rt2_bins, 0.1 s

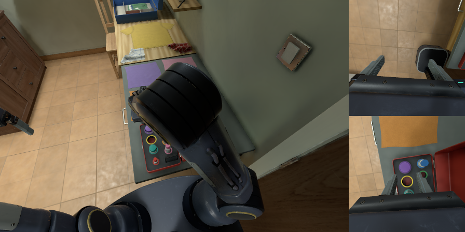R 451 -1 939, 31 -2 -95, -5 -100 0, 47. L 419 460 1073, 0 0 -100, 0 -100 0, 110. Base. Head -15 55. Camera 42 -17 1532, 55 -15 -82, -26 -97 0

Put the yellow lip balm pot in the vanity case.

0 144 126 131 129 126 129 120 128 128 128 128 128 128 0 128 128 128 128 128
